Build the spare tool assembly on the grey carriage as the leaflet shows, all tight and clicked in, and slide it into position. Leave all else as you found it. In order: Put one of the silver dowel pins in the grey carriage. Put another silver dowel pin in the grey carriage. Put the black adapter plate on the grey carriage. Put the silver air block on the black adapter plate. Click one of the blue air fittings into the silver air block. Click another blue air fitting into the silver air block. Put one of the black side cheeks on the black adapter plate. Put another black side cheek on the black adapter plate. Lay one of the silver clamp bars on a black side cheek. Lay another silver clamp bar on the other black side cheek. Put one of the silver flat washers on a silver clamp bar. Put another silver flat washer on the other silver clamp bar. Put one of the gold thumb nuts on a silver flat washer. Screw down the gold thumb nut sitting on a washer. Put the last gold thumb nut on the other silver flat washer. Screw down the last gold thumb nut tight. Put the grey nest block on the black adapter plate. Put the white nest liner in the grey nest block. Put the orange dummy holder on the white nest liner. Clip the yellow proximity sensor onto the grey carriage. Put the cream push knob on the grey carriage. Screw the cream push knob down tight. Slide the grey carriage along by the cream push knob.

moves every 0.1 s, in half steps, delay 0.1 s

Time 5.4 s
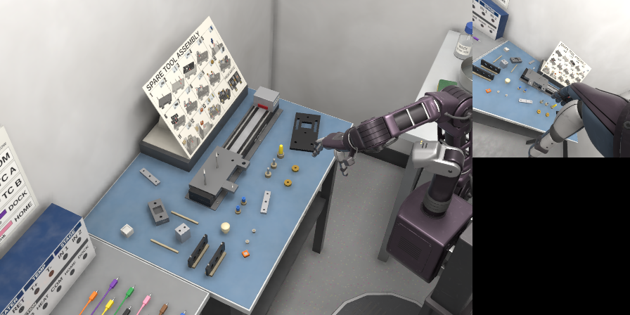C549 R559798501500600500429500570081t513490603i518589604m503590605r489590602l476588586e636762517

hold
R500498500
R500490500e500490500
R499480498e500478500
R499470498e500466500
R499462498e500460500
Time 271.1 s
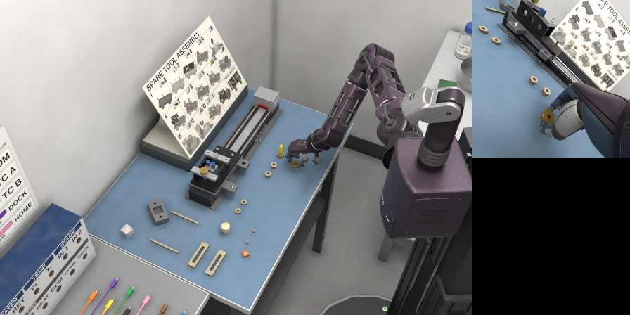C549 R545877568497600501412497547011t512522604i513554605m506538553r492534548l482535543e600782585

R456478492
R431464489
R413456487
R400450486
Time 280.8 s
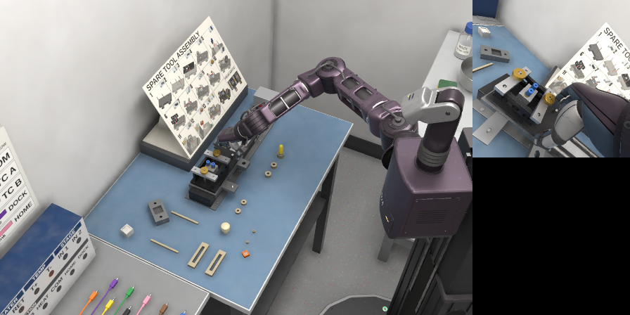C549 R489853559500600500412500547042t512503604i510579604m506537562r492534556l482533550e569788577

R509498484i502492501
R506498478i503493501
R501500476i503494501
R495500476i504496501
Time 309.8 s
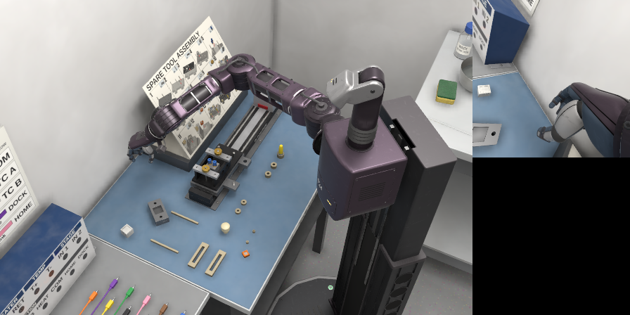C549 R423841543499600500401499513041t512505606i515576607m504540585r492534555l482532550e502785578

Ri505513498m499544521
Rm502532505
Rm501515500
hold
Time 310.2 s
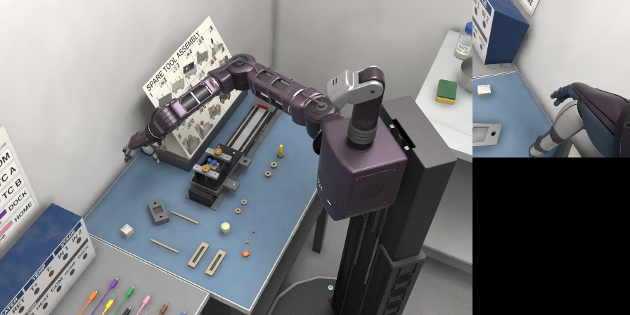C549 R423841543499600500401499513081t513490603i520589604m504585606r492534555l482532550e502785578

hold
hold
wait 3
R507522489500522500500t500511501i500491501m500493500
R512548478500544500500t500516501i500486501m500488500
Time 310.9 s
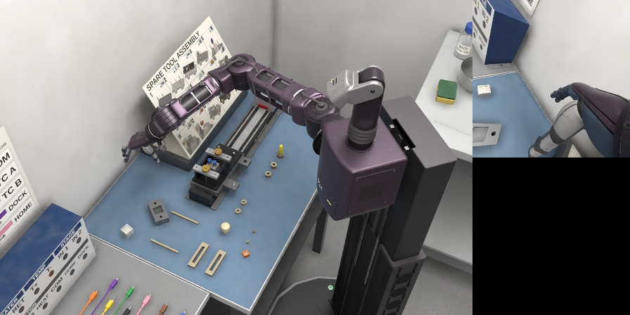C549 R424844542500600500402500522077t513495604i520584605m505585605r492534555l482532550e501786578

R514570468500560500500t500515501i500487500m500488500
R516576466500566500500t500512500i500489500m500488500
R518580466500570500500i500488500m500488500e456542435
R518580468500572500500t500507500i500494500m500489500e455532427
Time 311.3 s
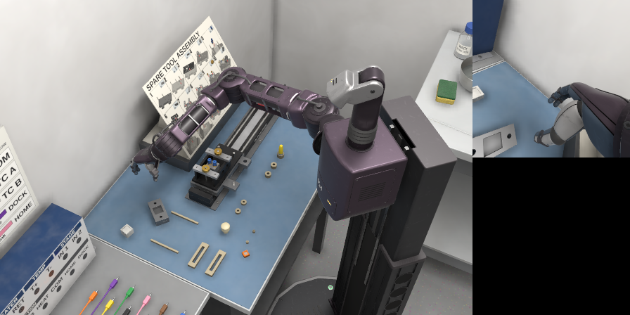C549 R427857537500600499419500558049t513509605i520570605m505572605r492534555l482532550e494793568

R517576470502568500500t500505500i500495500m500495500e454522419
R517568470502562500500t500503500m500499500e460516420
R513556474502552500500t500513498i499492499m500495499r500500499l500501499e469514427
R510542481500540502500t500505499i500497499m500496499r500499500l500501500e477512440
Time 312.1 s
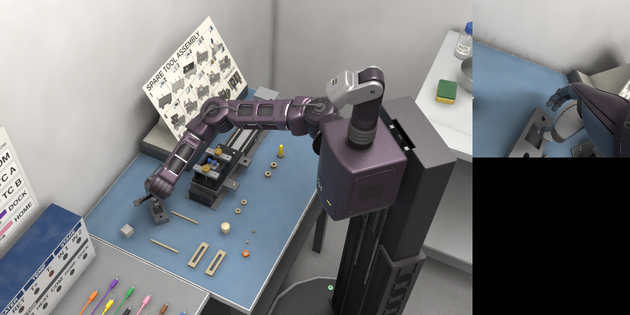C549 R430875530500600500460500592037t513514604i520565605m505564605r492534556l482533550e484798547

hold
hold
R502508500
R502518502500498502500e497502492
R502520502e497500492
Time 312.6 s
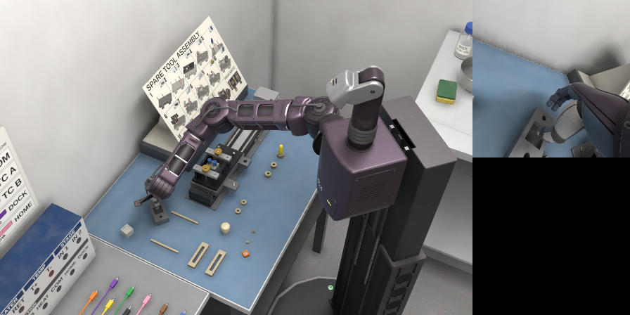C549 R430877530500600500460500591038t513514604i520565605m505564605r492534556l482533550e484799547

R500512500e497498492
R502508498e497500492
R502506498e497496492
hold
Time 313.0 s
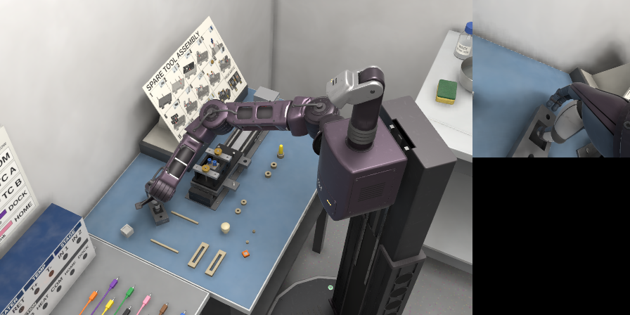C549 R430880530500600500459500591038t513514604i520565605m505564605r492534556l482533550e484799545

hold
hold
R504498500t500506500i500494500m500494500
Rt500512500i500488500m500488500
Rt500505500i500496500m500496500
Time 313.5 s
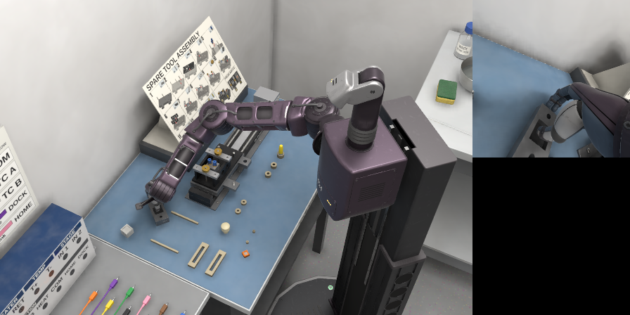C549 R430880530500600500459500591028t513519604i520559605m505559605r492534556l482533550e484798545

Rt500508498i499497499m500497499r500500499l501500499
Rt501517495i499494498m500494497r500500497l501500498
Rt502526491i499488497m500489496
Ri499488497m500489496l500500498
R502494500t502524491i498487496m500487495r500500498l500500498
R502488500m499487495r500500498e496488500
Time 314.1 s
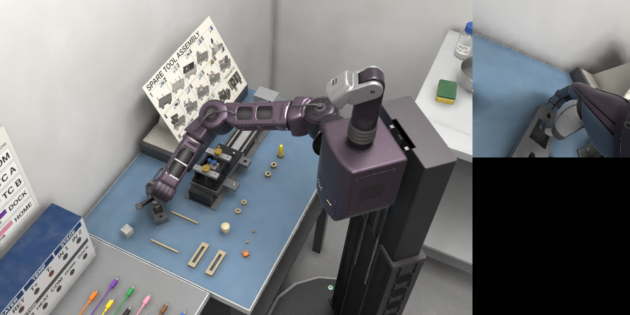C549 R430880530500600500459500591022t513523604i520558605m506558605r492534553l482533547e484798545

R502482498r500500498l501500498e496480502
R502476498r500500498e496476504
R502472500e497478506
R502470500r500500498l500500498e497478506
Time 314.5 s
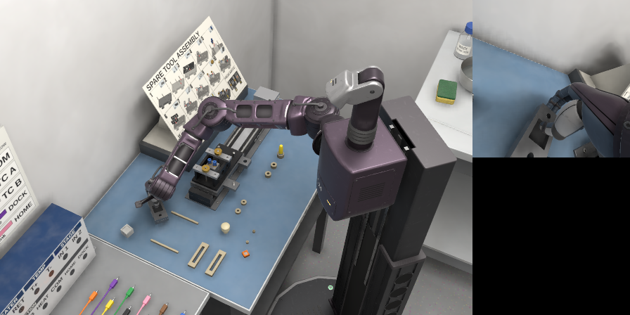C549 R430876530499600500459500591022t513523604i519557605m505557605r492533550l483533546e483794546

Re498486504
R504490498
hold
Rt502525491r500501499l500501499
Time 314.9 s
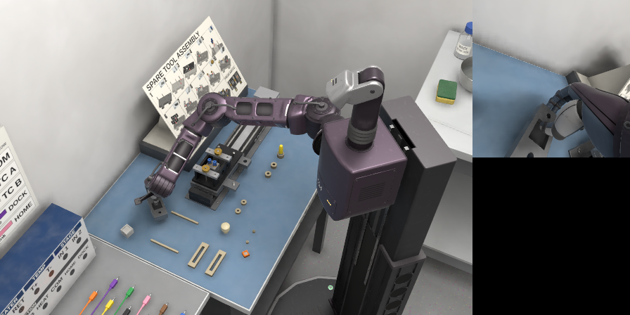C549 R430874530500600500459500591022t513523604i519557605m505557605r492533549l482533544e483792546

hold
R504484500500496500500
R504458502498488500500e501466522
R513428509498478500500r500501499l500501499e509432545
R525404521498470498500e522420570
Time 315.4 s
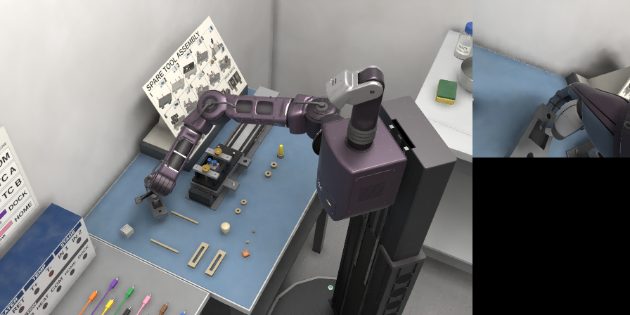C549 R430869531499600500454500589022t513522604i519557605m505557605r492534548l482534543e483786550

R545398537498464498500
R563400555500462498500
R581414571500464498500r499501500
R592432582500466498500
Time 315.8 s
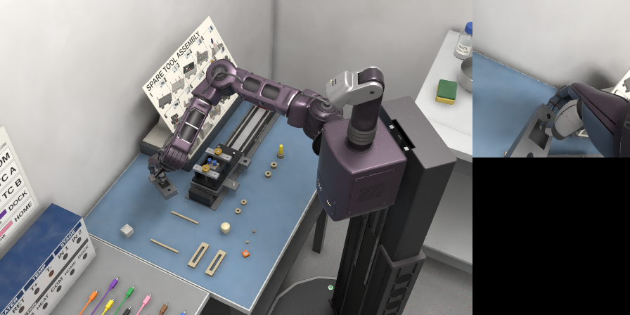C549 R439849539500600499434501575022t513522604i519557605m505557605r492535547l482535542e496774572

R599448587498468498500
R601464587498470498500
R603480588500472498500
R601492589500476498500e668544561
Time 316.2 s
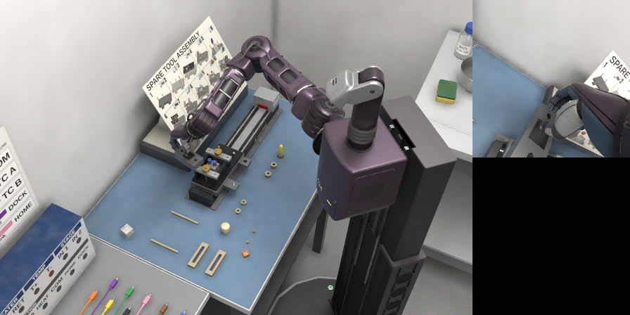C549 R459840556501600498419502559022t513522604i519557605m505557605r491536547l482535542e527781594

R594510583500480498500e657530536
R583528575502486498500e635518518
R563548553500490498500
R543560537500494498500
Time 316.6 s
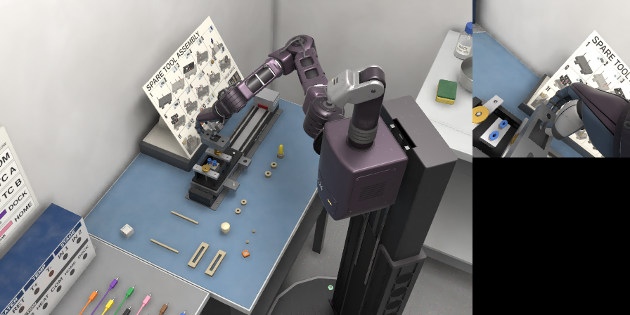C549 R477843573502600498412502548022t513522604i519557605m505557605r491536547l482535542e554786599

R523562521500496498500
R511556509
R502538500500498500500
R500516498
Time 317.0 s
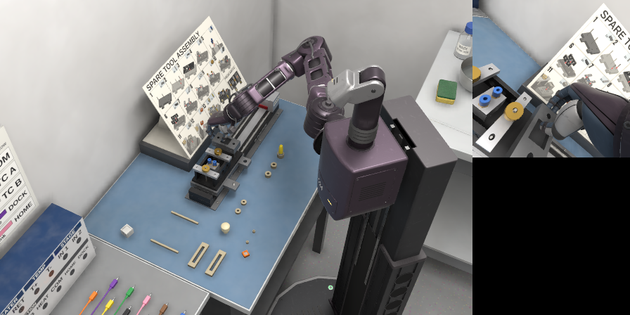C549 R481855577503600498411503545022t513522604i519557605m505557605r491536547l482535542e556786599

hold
R502498498
hold
hold
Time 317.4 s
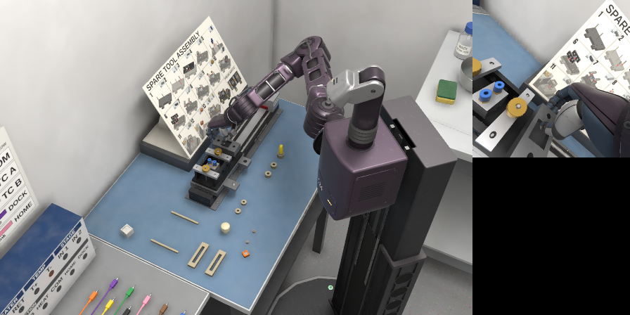C549 R481857577502600498411503545022t513522604i519557605m505557605r491536547l482535542e556786599

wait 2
Rt501525491i500488497m500489496
hold
R498498496
hold
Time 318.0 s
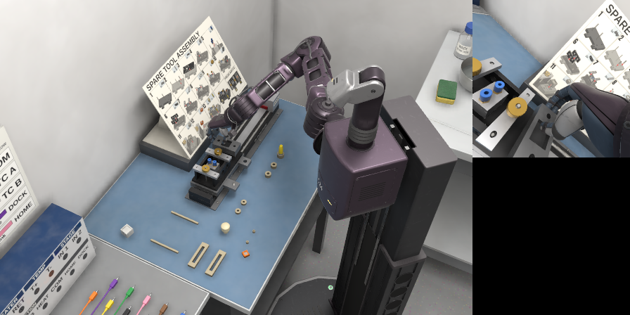C549 R481857577502600498411503545022t511522604i520557605m505557605r491536547l482535542e555786599

hold
hold
R500500498500504500500
R498502498500510498500
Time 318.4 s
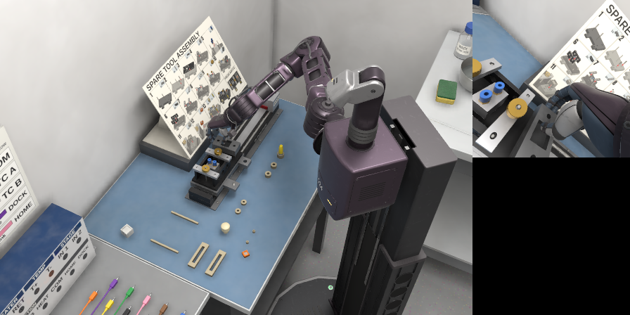C549 R481857577502600498411503546022t511522604i520557605m505557605r491536547l482535542e555786599

R498504498500510498500t503526490i498489497m500488495
R498506496e484492500
R500506496e488486501
R500504496e492492501
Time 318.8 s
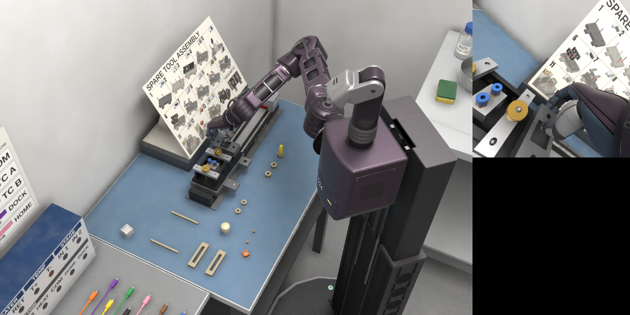C549 R481858577503600498413504550022t511522604i520557605m506557605r491536547l482535542e552785599

R500504498t504526490e494500499
R500506498e496498500
R500508498e488492499
R500510498e486490500
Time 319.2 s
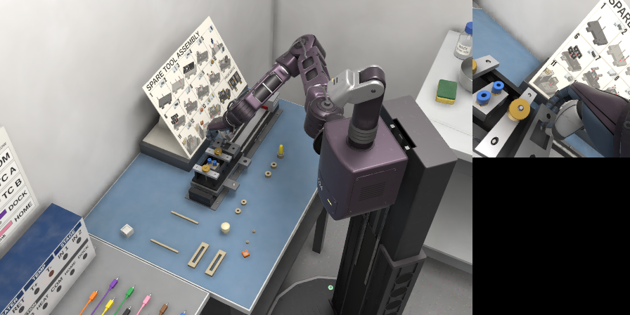C549 R481860577503600498413504550022t512522604i520557605m506557605r491536547l482535542e551784599

R500510498e488492499
R500510498e490496499
R500510498e488494499
R500510498e486490500
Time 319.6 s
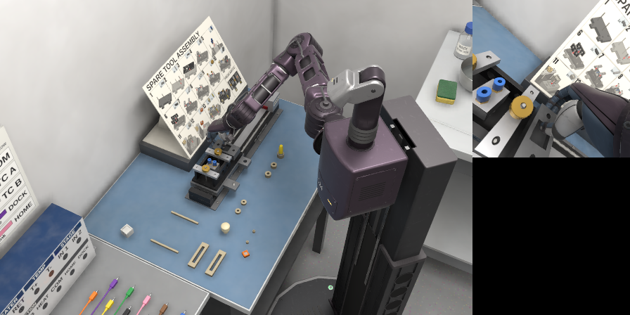C549 R481862577503600498413504550022t512522604i520557605m506557605r491536547l482535542e548783599

R500508498
R500504496t504526490
R500502498
hold
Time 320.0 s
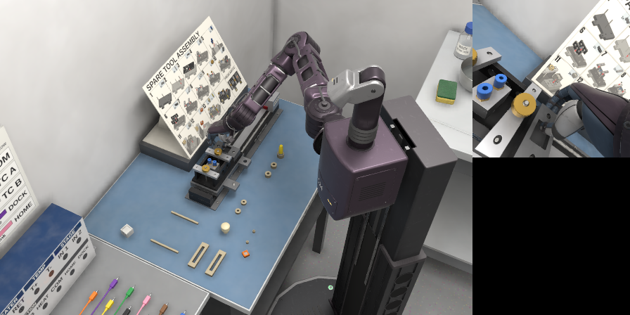C549 R481863577503600498413503550022t512522604i520557605m506557605r491536547l482535542e547782599

R500498498
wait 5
Rt505525491m499489496
R500500498t502512497i499495499m499495499
Rt500499500i500501500m500501500
Rt500498500i500502500m500502500
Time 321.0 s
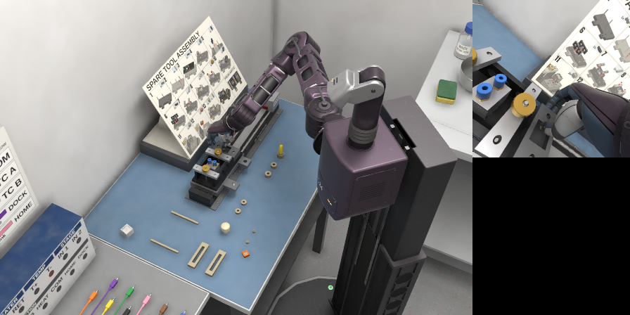C549 R481863577503600498413503550025t512521604i520558605m505558605r491536547l482535542e547782599

Rt500496500i500504500m501504500
Rt500492500i500508500m500508500r500500501l500499502
Ri500506500m500506500r501497503
Rt500496500r500498505l501498505
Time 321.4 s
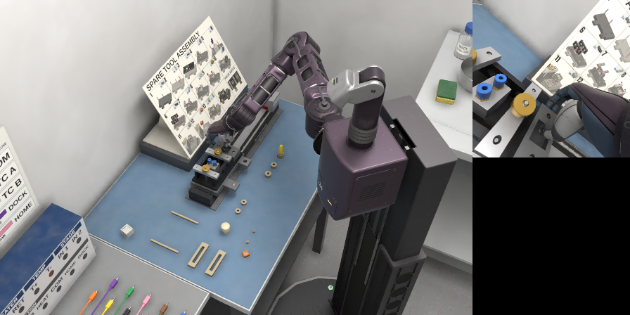C549 R481863577503600498413504550039t512513605i520565605m506565605r492534549l482534544e547782599

Rr500499503l500499503
Rr500500502
Rr500500502l500500501
hold
Rr500500502l501500501
R500496496r500500502l500500501
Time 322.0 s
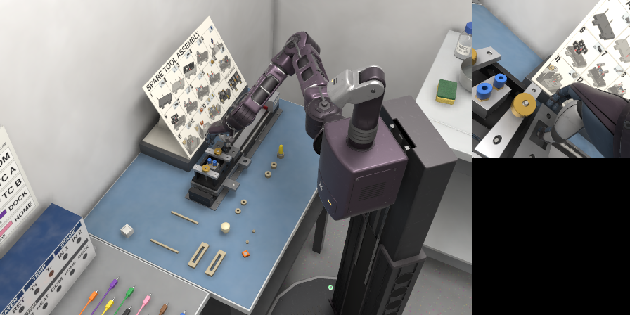C549 R481863577503600498413504550039t512513604i520565605m506565605r492534554l482533548e547782599

R500490496l500500501
R500474496l500500501
R498456496500502500500r500500501l500500501
R486436486498504502500
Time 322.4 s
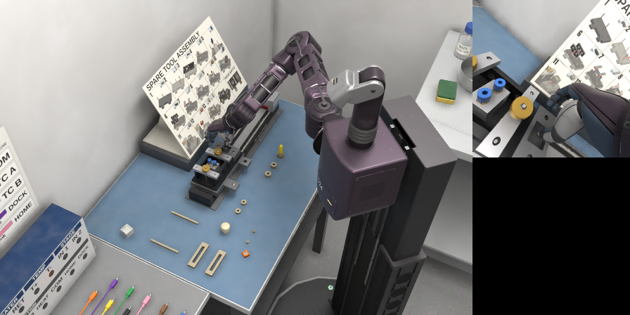C549 R480859576503600498414504550039t512513604i520565605m506565605r492534555l482533549e549781599

R470426469l501500501
R447436446498504502500
R424462422496504502500
R409490410496506502500
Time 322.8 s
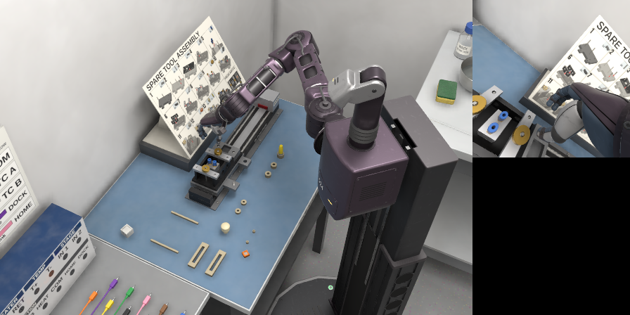C549 R471847567501600496415503553039t512513604i520565605m506565605r492534556l482533550e541781598

R406512406496506502500
R411526408498506504500
R413536408498504504500
R415540409496504504500e384508423
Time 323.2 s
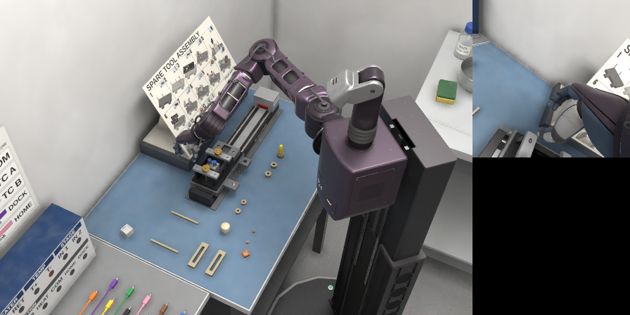C549 R452851549499600494417503556039t512513604i520565605m506565605r492534556l482533550e514782587

R415544411496506504500
R415544413497506506500
R417548413496506504500
R417548415496504504500
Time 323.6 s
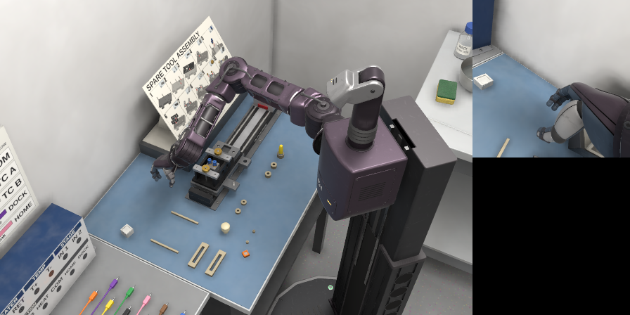C549 R435860531496600491419502559039t512513604i520565605m506565605r492534556l482533550e494786569

R420546417498504504500e439532394
R426542422499504506500
R433536429499504506500
R443532442498504504500
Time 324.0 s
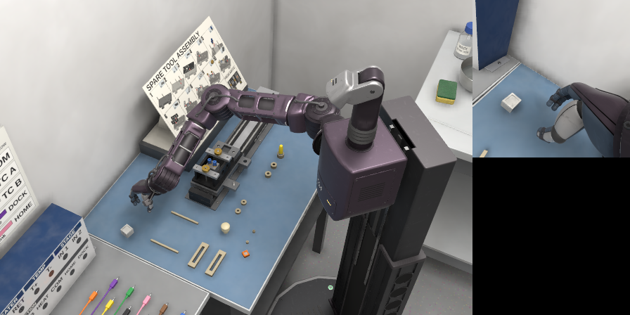C549 R420869515494599490421501561039t512513604i520565605m506565605r492534556l482533550e484793548

R450528450498504504500
R459524461
R468518468498502504500
R480510480
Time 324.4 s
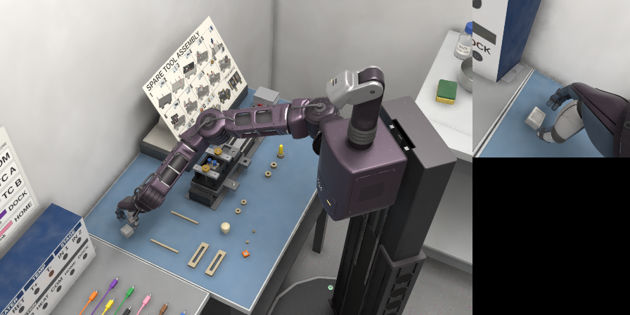C549 R411875506492599489422501563039t512513604i520565605m506565605r492534556l482533550e481800533

R491504491
hold
hold
hold
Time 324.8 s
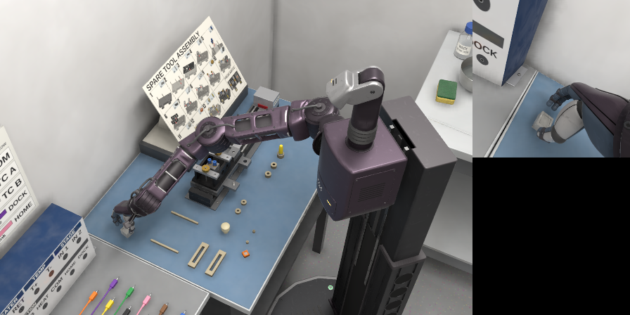C549 R409875505492599489423501563039t512513604i520565605m506565605r492534556l482533550e481801530

hold
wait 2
R504496502
hold
hold
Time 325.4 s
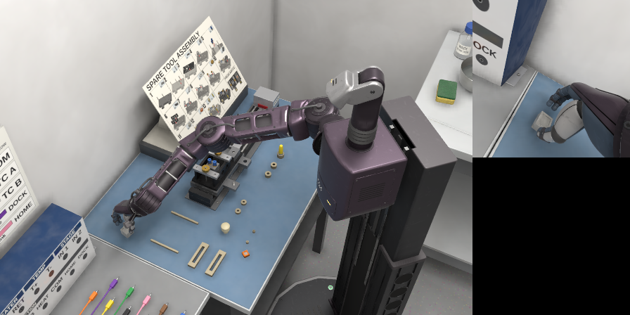C549 R409875506491599489423500563039t512513604i520565605m506565605r492534556l482533550e481801531

hold
R504508502500502500500
R506518501500504500500
R504520502500504500500
R502514500
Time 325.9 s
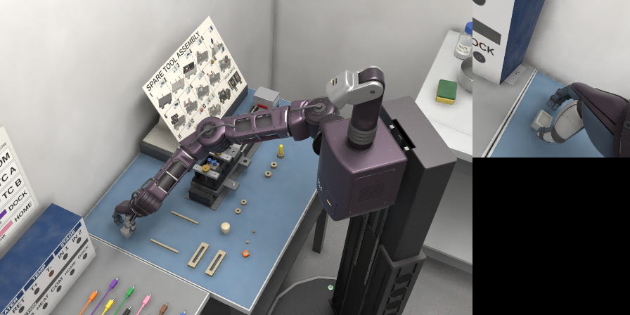C549 R410878506491599489424501565039t512513604i520565605m506565605r492534556l482533550e482803530

R502510498
R504506498
hold
hold
